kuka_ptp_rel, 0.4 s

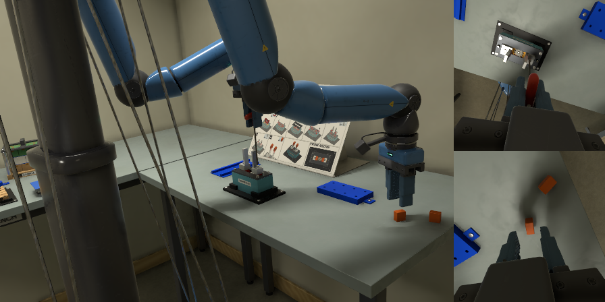R joints 27 8 76 0 -84 6, 435 -394 858, 0 0 -100, -54 -84 0, 34. L joints -36 7 106 0 -113 36, 395 -10 1017, 0 0 -100, 0 -100 0, 16. Torso joints 843. Base. Camera -410 -699 1238, 68 68 -27, 68 -72 -10

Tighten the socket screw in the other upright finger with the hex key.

L: PTP_REL {A1 0.15, A2 -0.13, A3 0.17, A4 0.30, A5 0.04, A6 43.38}
L: GRIP(8.7)
